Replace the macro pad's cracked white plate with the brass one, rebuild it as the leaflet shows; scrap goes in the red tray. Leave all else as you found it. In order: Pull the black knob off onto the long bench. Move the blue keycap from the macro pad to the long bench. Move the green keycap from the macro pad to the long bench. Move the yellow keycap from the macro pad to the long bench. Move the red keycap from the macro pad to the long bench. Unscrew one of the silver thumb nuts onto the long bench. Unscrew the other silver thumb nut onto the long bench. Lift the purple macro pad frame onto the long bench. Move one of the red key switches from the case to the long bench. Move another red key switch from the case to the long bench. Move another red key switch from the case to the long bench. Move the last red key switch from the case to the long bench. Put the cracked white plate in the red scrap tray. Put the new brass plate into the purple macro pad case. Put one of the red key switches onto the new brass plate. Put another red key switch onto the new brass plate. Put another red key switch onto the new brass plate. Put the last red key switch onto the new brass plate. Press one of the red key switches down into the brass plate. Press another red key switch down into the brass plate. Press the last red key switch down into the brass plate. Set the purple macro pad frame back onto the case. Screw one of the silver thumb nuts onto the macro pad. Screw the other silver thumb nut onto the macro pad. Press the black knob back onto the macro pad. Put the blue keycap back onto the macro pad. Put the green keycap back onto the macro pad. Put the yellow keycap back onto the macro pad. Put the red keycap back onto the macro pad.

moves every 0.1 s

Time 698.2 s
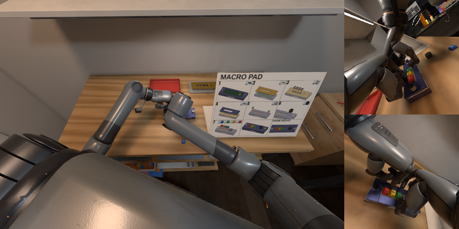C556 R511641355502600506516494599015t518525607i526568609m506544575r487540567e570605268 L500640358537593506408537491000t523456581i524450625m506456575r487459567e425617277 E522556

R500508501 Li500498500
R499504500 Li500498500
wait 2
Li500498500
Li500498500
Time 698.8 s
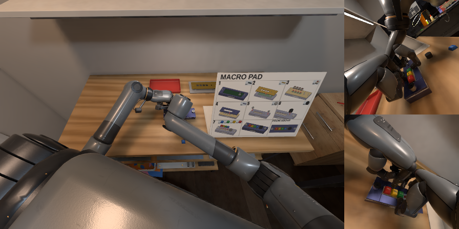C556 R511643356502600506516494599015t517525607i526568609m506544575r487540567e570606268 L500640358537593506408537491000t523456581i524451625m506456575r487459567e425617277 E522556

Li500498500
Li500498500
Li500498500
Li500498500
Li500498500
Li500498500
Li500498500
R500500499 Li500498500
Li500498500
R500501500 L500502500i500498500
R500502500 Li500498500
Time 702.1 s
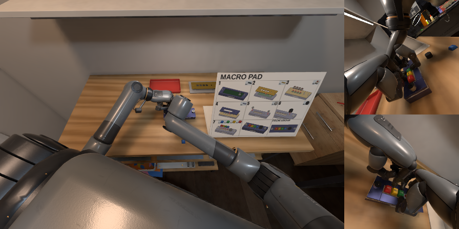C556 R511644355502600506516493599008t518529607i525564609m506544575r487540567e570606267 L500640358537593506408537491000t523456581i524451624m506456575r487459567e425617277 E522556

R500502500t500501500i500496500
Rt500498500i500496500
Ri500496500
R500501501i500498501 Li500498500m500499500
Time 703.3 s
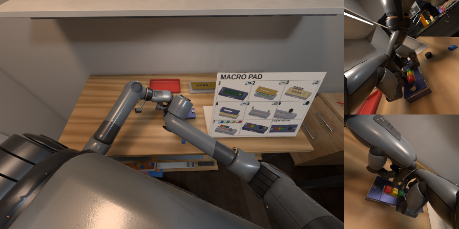C556 R511644355502600506516494599004t517531607i525558608m506544569r487541561e570606267 L500640358537593506408538491000t523456581i524451625m506456575r487459567e425617277 E522556

Rt501505499i500495498m500500497 Li500498500
R500498500m500500497r500501497
R500497500m500500497
R500497501i500494497
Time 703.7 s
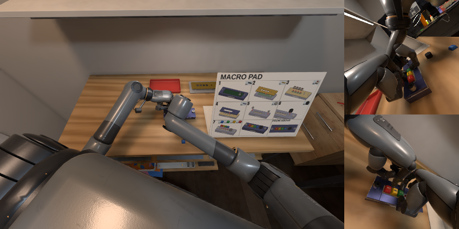C556 R511643355502600506516494599003t518531608i525558609m506544565r487541558e570606267 L500640358537593506408538491000t523456581i524451625m506456575r487459567e425617277 E522556

R500496501t500505498m500501498r500501499
Lm500500501
hold
hold
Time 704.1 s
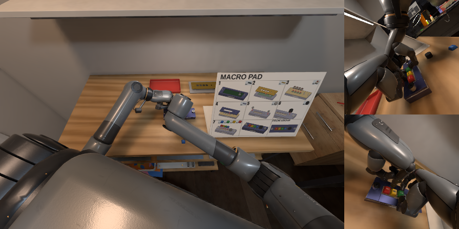C556 R511642355502600506516494599003t516531607i525557608m506545564r487542557e570606268 L500640358537593506408538491000t523456581i524451625m506456575r487459567e425617277 E522556

hold
hold
R501495500t502506498r500501499 L500502500
R502491499 L500500500
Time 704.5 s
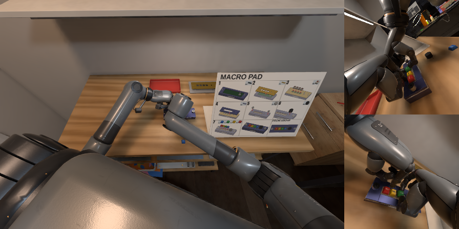C556 R511641355502600506516494599003t516531607i525557608m506545564r486543556e570606268 L500640358537593506408537491000t523456581i524451625m506456576r487459567e425617277 E522556

R502490492 L500498500m500500499
R501493483 L499495500
R499497478 L498493500501500499500i500497500
R498500476 L496494500501500498500i500500499
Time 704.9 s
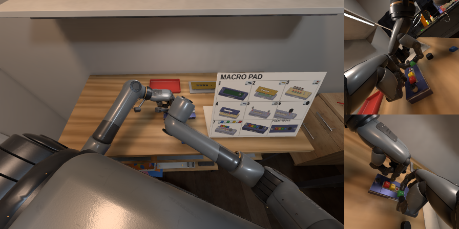C556 R511638348502600506516493599003t517531608i525557608m506545564r486543556e572607264 L500638358538592506408538491000t523456581i524451624m506456575r487459567e425617277 E522556

R498501476 L494497499500500498500i500501500
R499501477 L493498499500500498500i500502500
R499501476e507504489 L493499500500500497500
R499501475 L493500500500500497500
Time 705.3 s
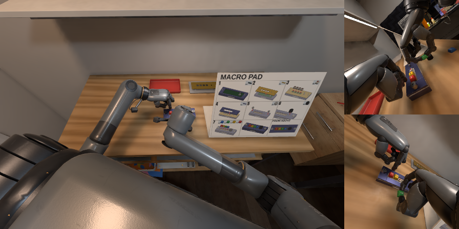C556 R511639338502600507516493599003t517531608i525557608m506545564r486543556e574610259 L497637357541591506409542491000t523456581i523453624m506456575r487459567e424617275 E522556

R499500476 L492500499500500497500
R499500476 L492499499501500497500
R499500476 L492500500501500497500
R498501475 L492500500500500497500
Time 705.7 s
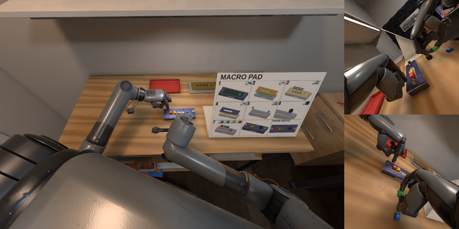C556 R510639327502600507516493599003t517531608i525557608m506545564r486543556e577612253 L494637357545589507411546492000t523456581i523453624m506456575r487459567e423616274 E522556

R498502476 L492499500500500497500
R498504477 L493500499500500497500
R499509482 L494501499
R500515486e507501491 L495503499500500498500
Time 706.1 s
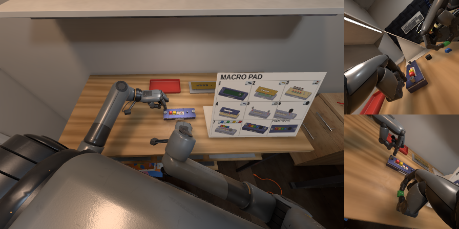C556 R510642318502600506516493599003t517531608i525557608m506545564r486543556e578614247 L491637357548587507413549492000t523456581i523453624m506456575r487459567e422616272 E522556

R500518492 L496504500
R500517497 L498505500
R500513500 L500504500
R500508500 L501503500
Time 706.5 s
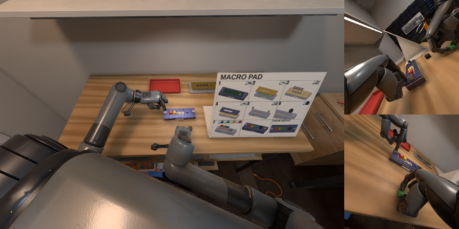C556 R509648317502600506516494599003t517531608i525557608m506545564r486543556e579615245 L490639357549587507414550492000t523456581i523453624m506456575r487459567e423617272 E522556

R500504500
hold
hold
Rt503506497i500495498
hold
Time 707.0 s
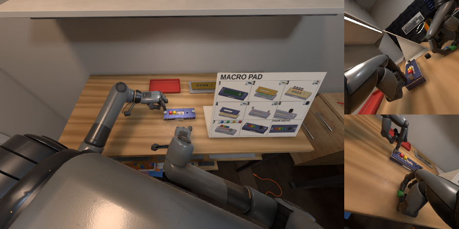C556 R509649317502600506516494599003t517531608i525557608m506545564r486543556e579615245 L490639357549587507414550492000t523456581i523453624m506456575r487459567e423617272 E522556

R500501500
hold
R501502500
R501502500
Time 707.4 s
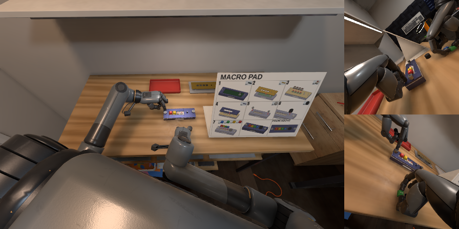C556 R509649317502600506516494599003t518532607i525557609m506545564r486543556e580615244 L490639357549587507414550492000t523456581i523453624m506456575r487459567e423617272 E522556

hold
hold
hold
Rt501503499i500497499
Rt500500501i500499500
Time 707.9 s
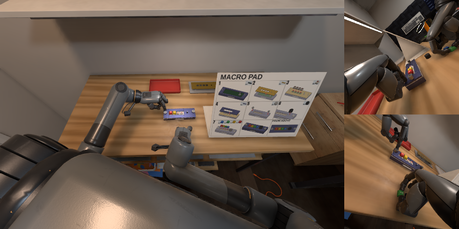C556 R510649317502600506516494599003t518532607i525557609m506545564r486543556e580615244 L490639357549587507414550492000t523456581i523453624m506456575r487459567e423617272 E522556

Rt500499500i500501500
Rt500498500i500502500
Rt500498499i500502499
Rt500497500i500503500
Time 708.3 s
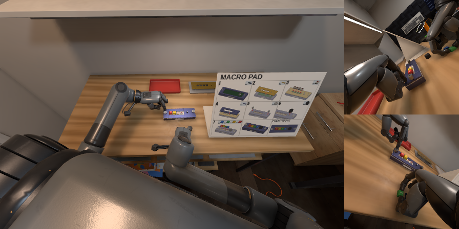C556 R510649317502600506516494599006t518529607i525560609m506545564r486543556e580615244 L490639357549587507414550492000t523456581i523453624m506456575r487459567e423617272 E522556

Rt500494500i501508500m500499504r500498504
Rt500496500i501507500m500499507r500499505
Rt500498500m500498508r500499505
Rt500501500m500500506r500499506
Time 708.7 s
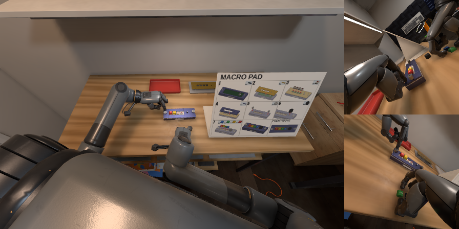C556 R510649317502600506516494599014t517525607i526566609m506543568r487542560e580615244 L490639357549587507414550492000t523456581i523453624m506456575r487459567e423617272 E522556

Rm500501505r500499505
Rm500501503r500499504
Rr500499503
hold
hold
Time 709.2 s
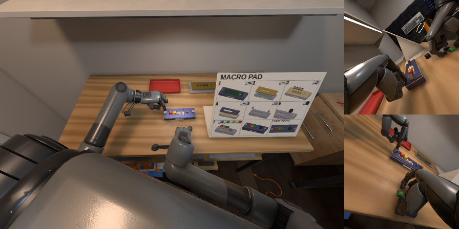C556 R510649317502600506516494599013t518526607i526567609m506544574r487540567e580615244 L490639357549587507414550492000t523456581i523453624m506456575r487459567e423617272 E522556

R500495500
R500489500t500499500i500501500
R500482501
R499478503
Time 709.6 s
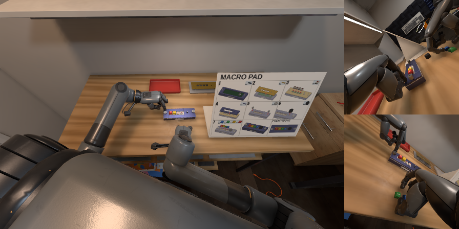C556 R510645317502600506516493599014t518525607i526568609m506544574r487540567e579615245 L490639357549587507414550492000t523456581i523453624m506456575r487459567e423617272 E522556

R499481510
R498487517500501500500
R498494522e493496517
R498498525500501500500e494495518
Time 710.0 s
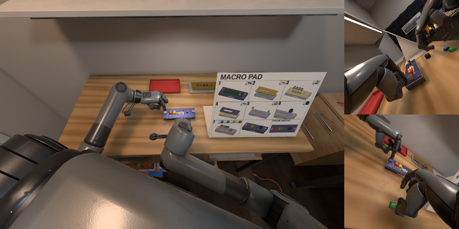C556 R509639324502600506517494598015t518525607i526568609m506544574r487540567e576614251 L490639357549587507414550492000t523456581i523453624m506456575r487459567e423617272 E522556

R498499525500501500500
R498498524500502500500
R498498523
R498498523
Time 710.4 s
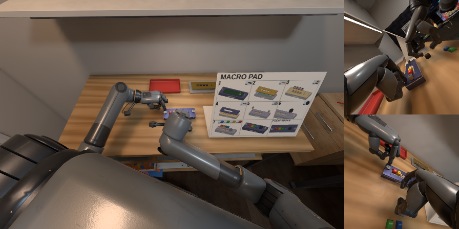C556 R508638334502600506519494598015t518525607i526568609m506544574r487540567e572611257 L490639357549587507414550492000t523456581i523453624m506456575r487459567e423617272 E522556

R498498524501501500500
R499498524
R499499524500502500500
R499499524
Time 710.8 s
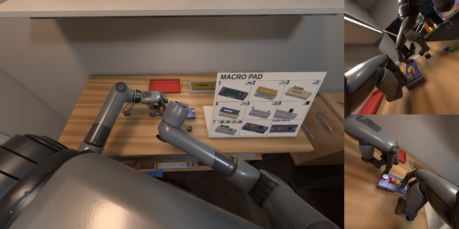C556 R507638344503600506520494598015t518525607i526568609m506544574r487540567e568609263 L490639357549587507414550492000t523456581i523453624m506456575r487459567e423617272 E522556

R498499525501501501500
R498500524501501500500e493490514
R497506516e495493510 L500500500
R499511509
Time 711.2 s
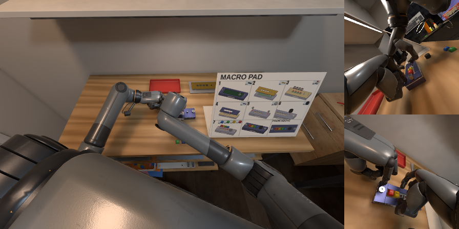C556 R506638353503600506522494597015t518525607i526568609m506544574r487540567e565606269 L490639357549587507414550492000t523456581i523453624m506456575r487459567e423617272 E522556

R500512503
R500508501
hold
hold
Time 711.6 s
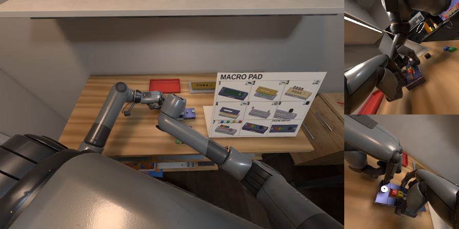C556 R506643355503600506522494597015t518525607i526568609m506544574r487540567e564606269 L490639357549587507414550492000t523456581i523453624m506456575r487459567e423617272 E522556

hold
R500500499
R500501499 L500501500
R500501499 L500502500
R500501499 L500502500
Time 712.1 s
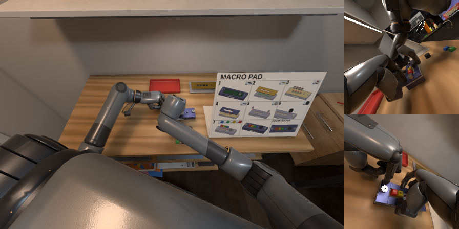C556 R506643355503600506522493597015t518525607i526568609m506544574r487540567e565606268 L490640357549587507414550492000t523456581i523453624m506456575r487459567e423617272 E522556

R500501499 L500502500
R500502499 L500503499i500499500
hold
L500503500i500499501
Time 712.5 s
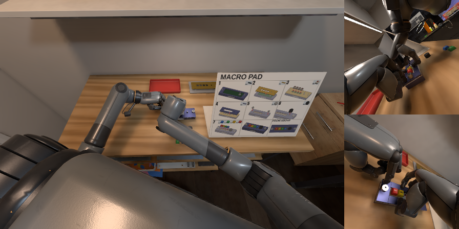C556 R506643354503600506522493597015t518525607i526568609m506544574r487540567e565606268 L490640357549587508414550492000t523456581i524452624m506456575r487459567e423617272 E522556

Li500497501
Li500502500
hold
hold
Li500503499
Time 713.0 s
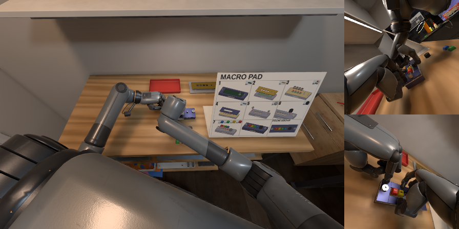C556 R506643354503600506522493597015t518525607i526568609m506544574r487540567e565606268 L490640357549587507414550492000t523456581i524452624m506456575r487459567e423617272 E522556

R500501500
hold
R500502500
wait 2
Rt500502500i500497500
Rt500505500i500495500
hold
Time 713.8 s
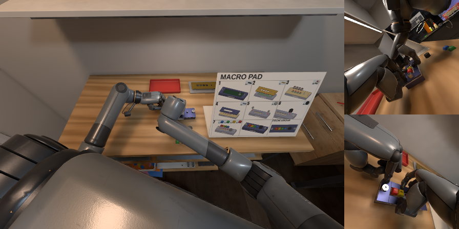C556 R506644354503600506522493597012t518526607i526566609m506544574r487540567e565606268 L490640357549587508414550492000t523456581i524453624m506456575r487459567e423617272 E522556

Ri500496500 Li500503499
Ri500496500
Ri500496500
R500502501t500502500i500496500
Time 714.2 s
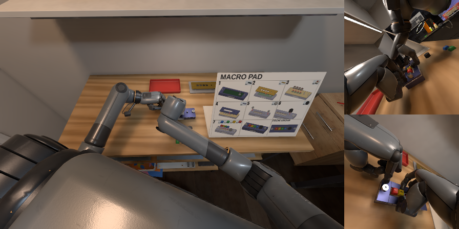C556 R506644354503600506522493597006t518530607i525561608m506544574r487540567e565606268 L490640357549587508414550492000t523456581i523453624m506456575r487459567e423617272 E522556

Rt500503500i500501500
hold
R500501500t500499500i500499500
R500501500t500501500i499495499m500500498r500500497
Rm500500497
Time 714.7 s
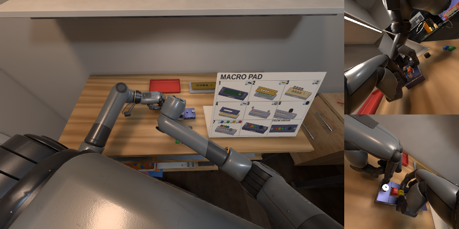C556 R506644354503600506522493597004t517531607i525560608m506544574r487540566e564606268 L490640357549587507414550492000t523456581i523453624m506456575r487459567e423617272 E522556

Rt500502499r500500497
Rt501503499m500500497r500500497
Rm500500497r500500497
R500500500i500496498m500500497r500500497
Rt500504499i499495498m500500497r500500497
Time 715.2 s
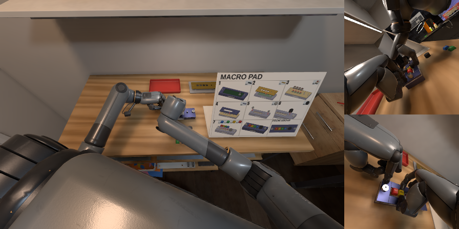C556 R506644354503600506522493597003t518532607i525559608m506544569r487540561e564606268 L490640357549587507414550492000t523456581i523453624m506456575r487459567e423617272 E522556

Rm500500497
R500499499m500500497r500501497
R500497499i500495498m500500497 Li500503499
R500497500m500500497
